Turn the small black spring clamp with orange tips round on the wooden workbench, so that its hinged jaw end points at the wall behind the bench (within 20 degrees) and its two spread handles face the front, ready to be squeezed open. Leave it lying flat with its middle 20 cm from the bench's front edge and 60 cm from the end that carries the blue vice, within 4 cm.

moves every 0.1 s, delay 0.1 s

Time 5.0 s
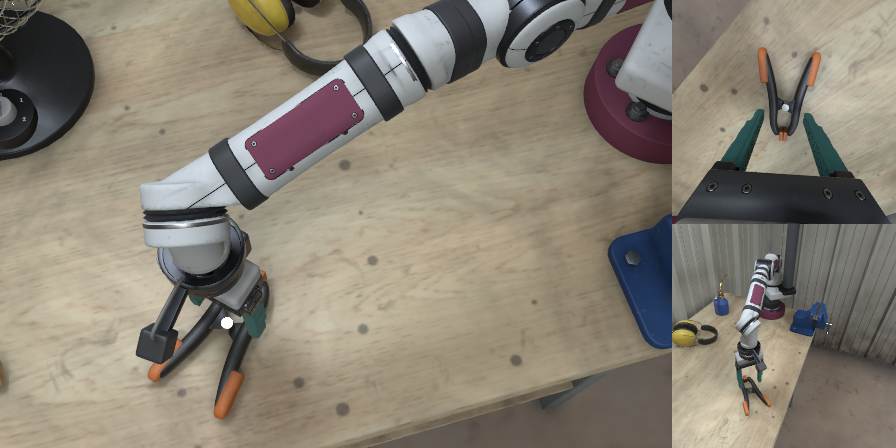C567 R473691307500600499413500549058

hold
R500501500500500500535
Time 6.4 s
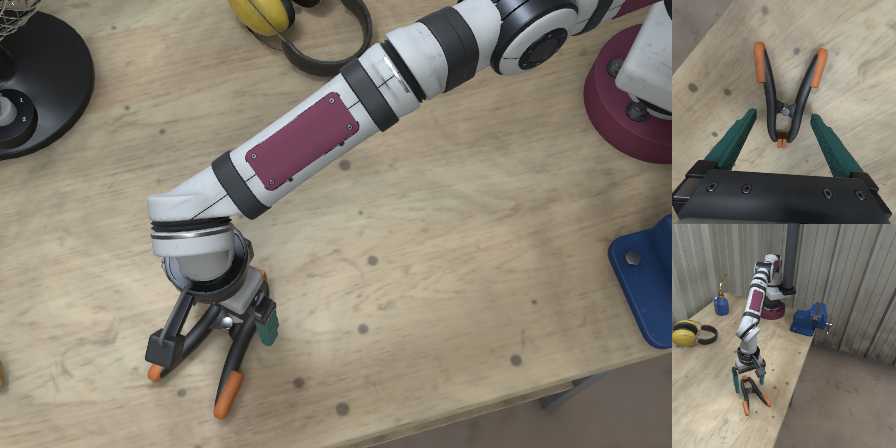C567 R473698308500600500412500548080

R500509499
hold
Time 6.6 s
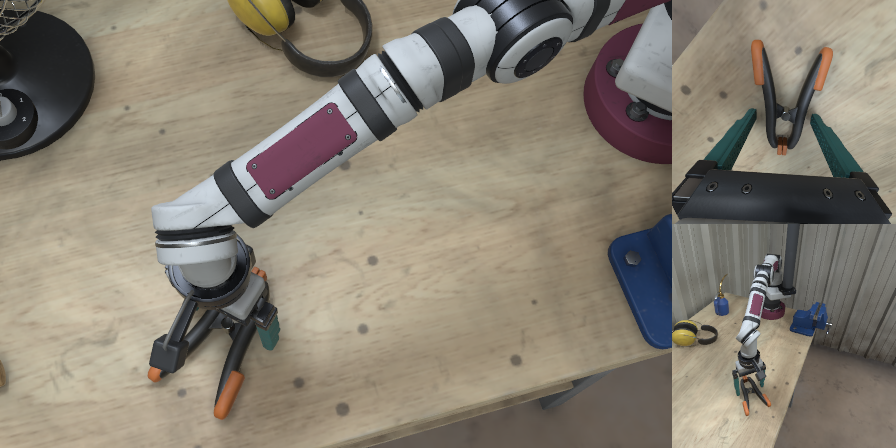C567 R473701308500600500412500548080

R499500500
R499500500500500500465
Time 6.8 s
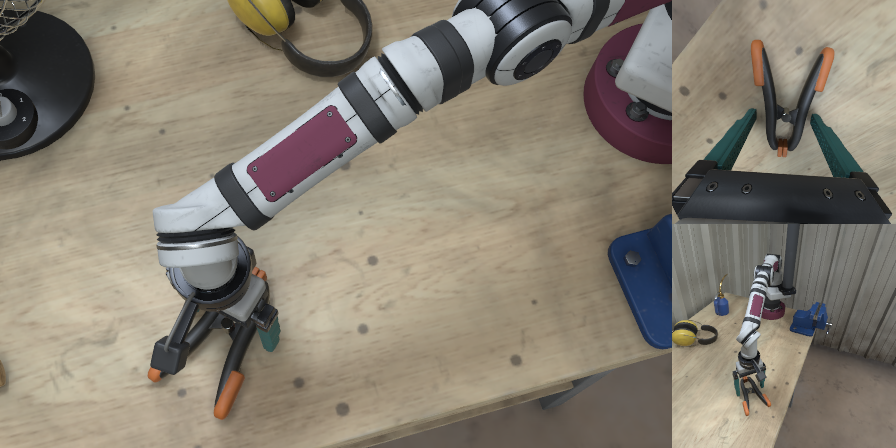C567 R473702308500600499412500548080

hold
hold
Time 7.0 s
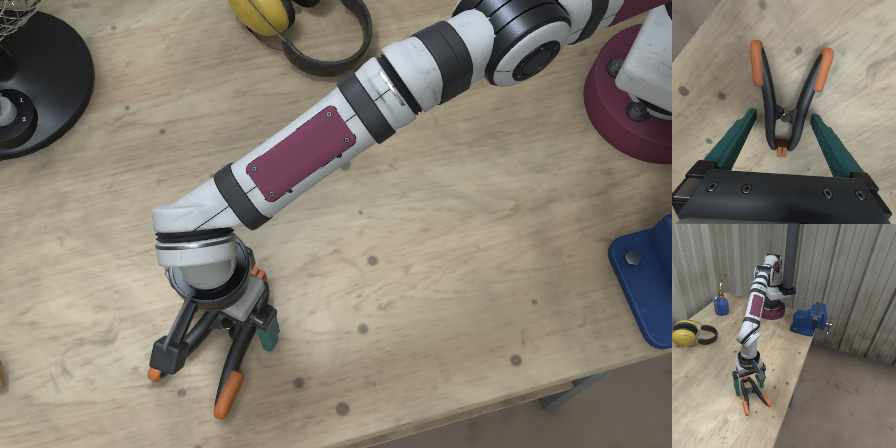C567 R473702308500600500412500548073

hold
hold
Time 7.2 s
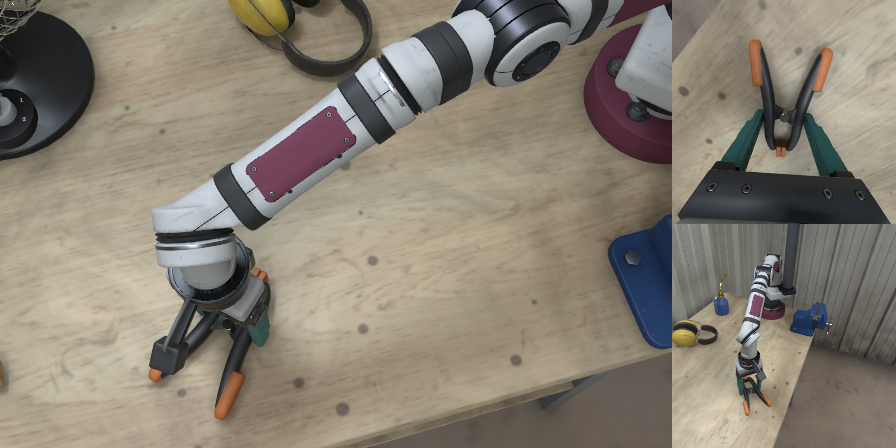C567 R473702308500600500412500548057

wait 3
R500490500
R501480500
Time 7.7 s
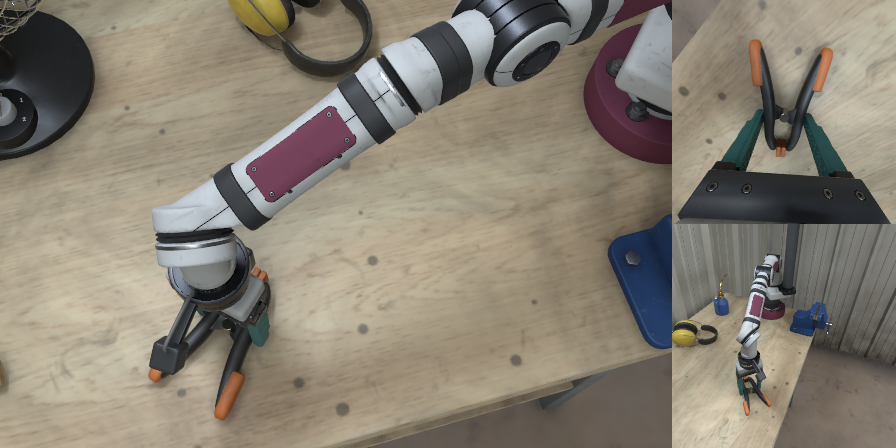C567 R473702308500600500412500548057

R501474500
R500475500
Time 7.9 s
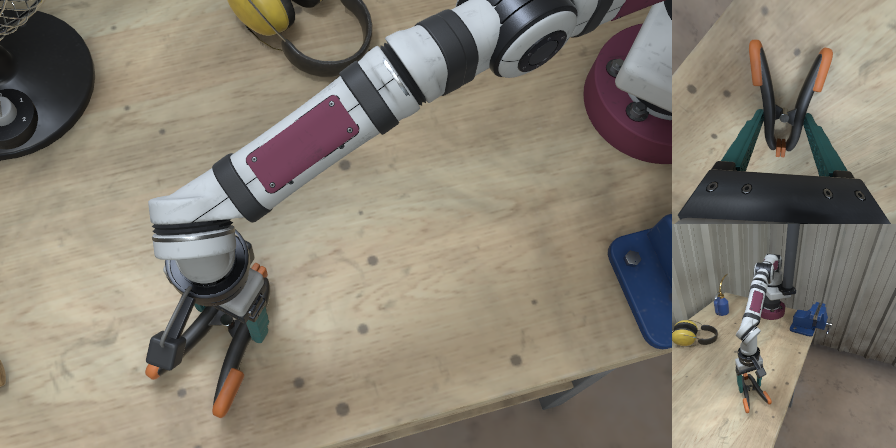C567 R473697308500600499412500548057

R500483500
hold
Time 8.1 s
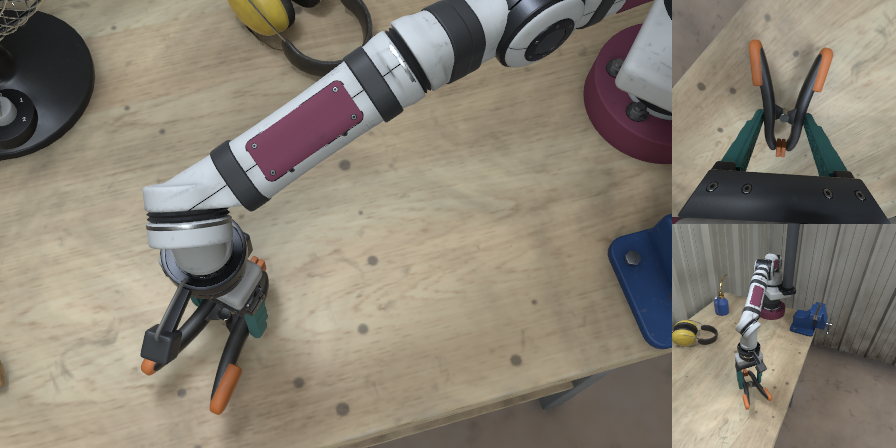C567 R473692308500600499412500547057

hold
hold
R504498509500492501500
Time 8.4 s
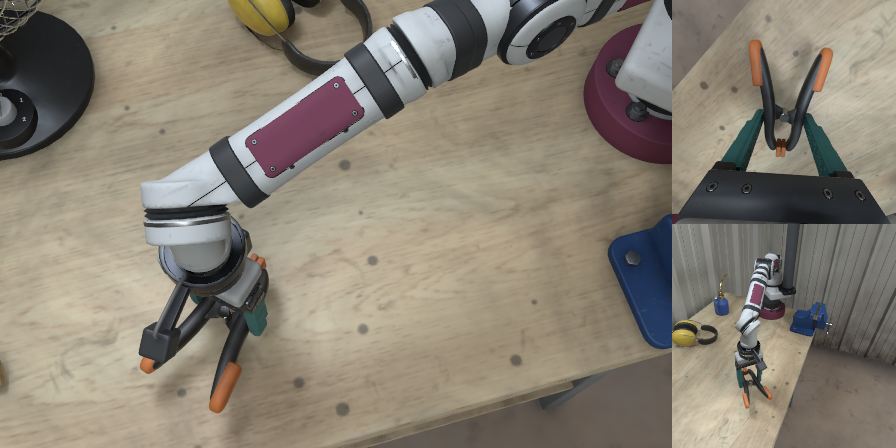C567 R473691308500600500412500548057

R508496519500482501500
R513495529500473500500
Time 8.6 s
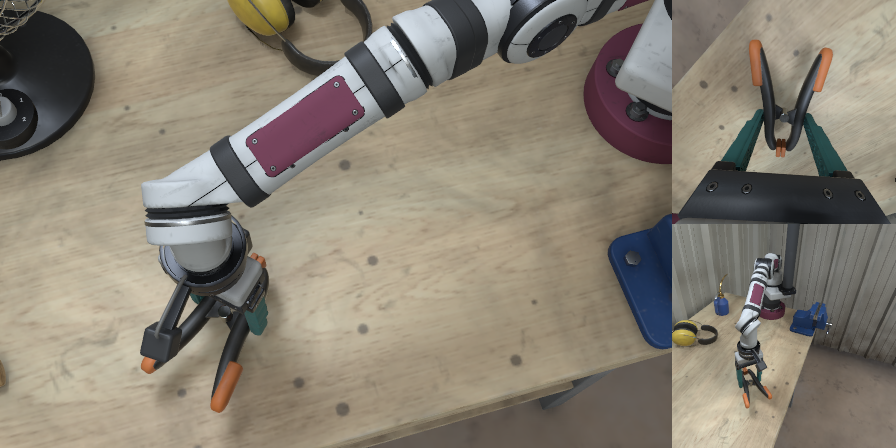C567 R474691309500600500410500544057

R516498535501468499500
R517507535501465499500
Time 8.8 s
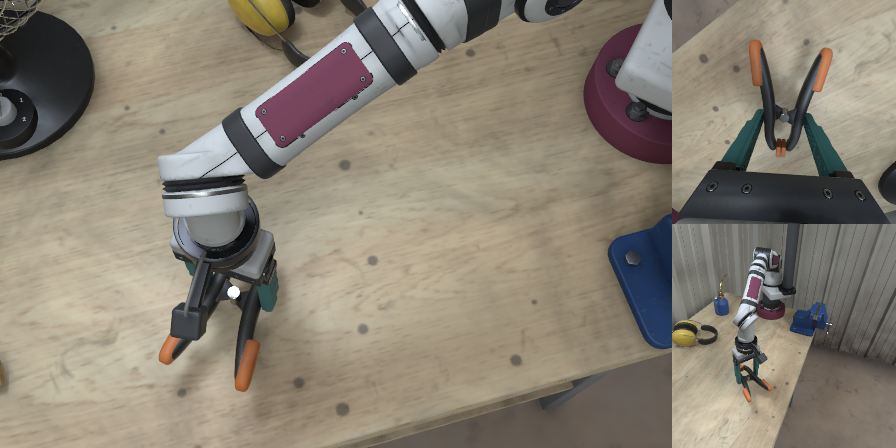C567 R476690314499600499404499527057

R515515531501466499500
R510522520501472499500
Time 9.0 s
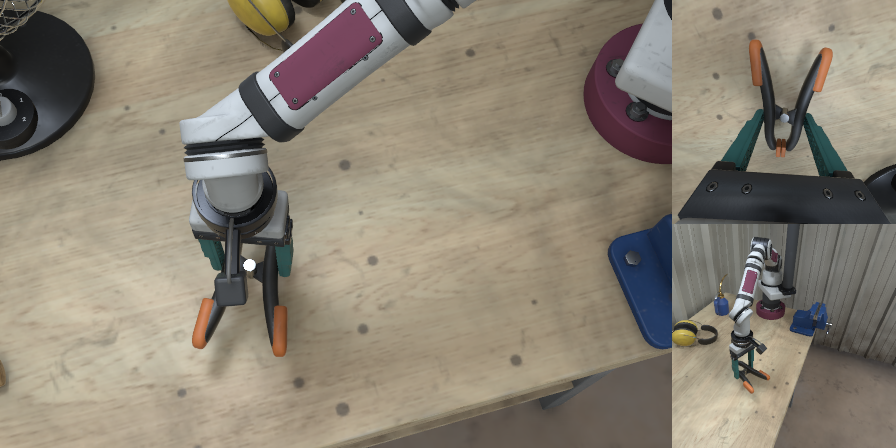C567 R479691321499600499400499503057

R505524511501480499500
R502521504500489500500
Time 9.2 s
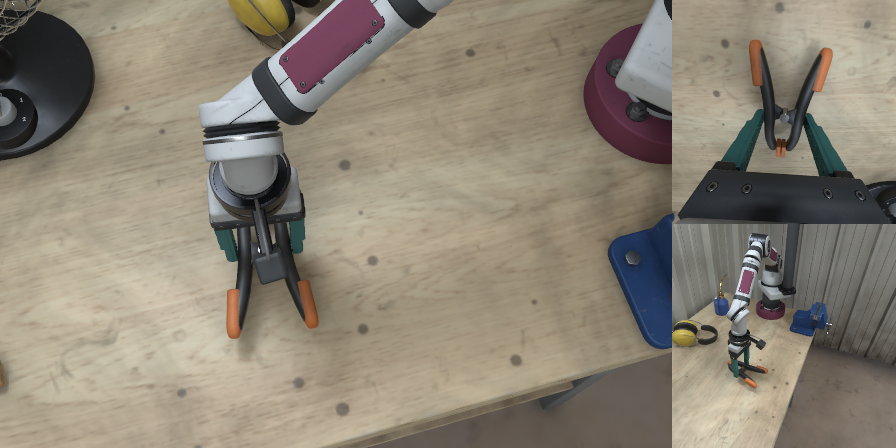C567 R482695326500600499402500482057

R501514502
R500506501500499500500
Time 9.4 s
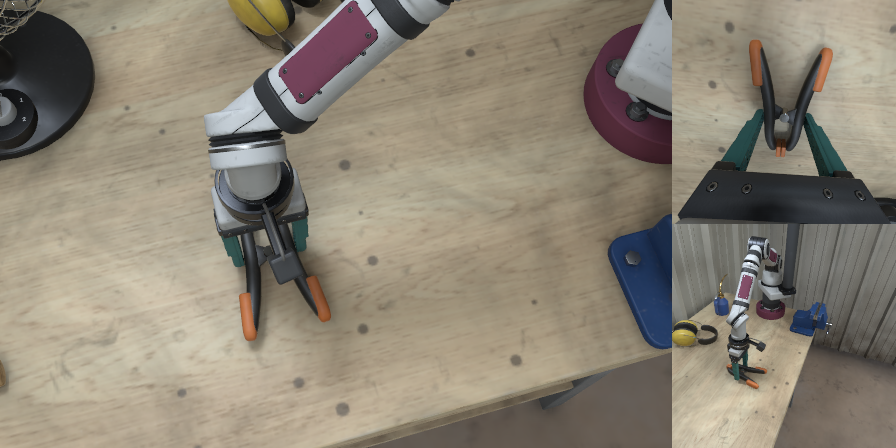C567 R482700327500600500404500473057

hold
hold
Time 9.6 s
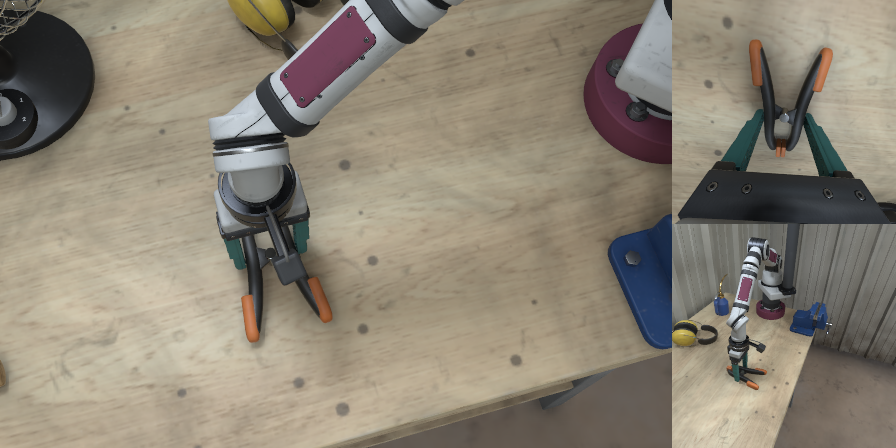C567 R482702327500600499404500472057

R500500500500500500523
hold
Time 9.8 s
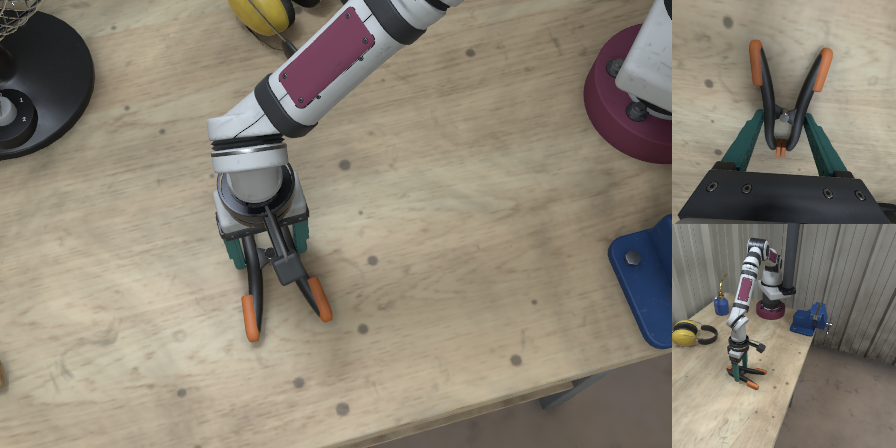C567 R482702327500600500404500472057

hold
hold
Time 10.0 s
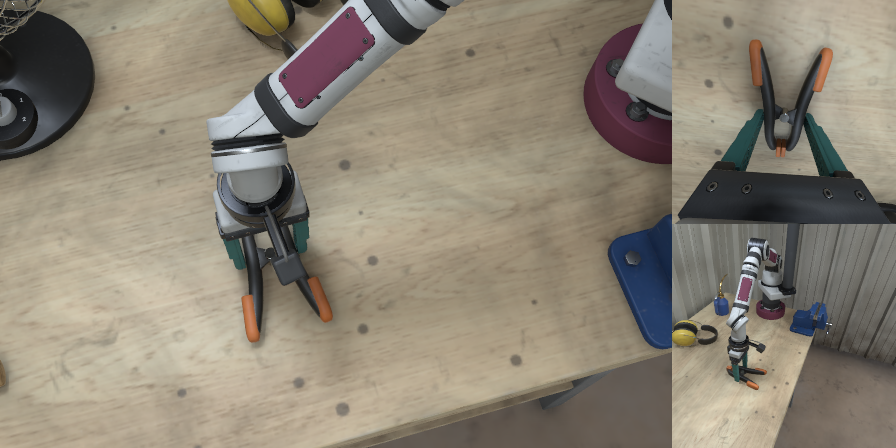C567 R482702327500600500404500472064

hold
hold
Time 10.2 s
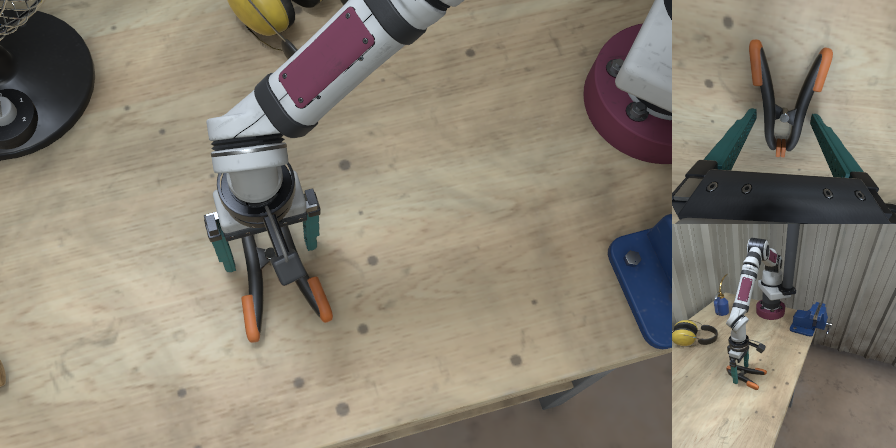C567 R482702327500600500404500472080

R500498500
R500487499
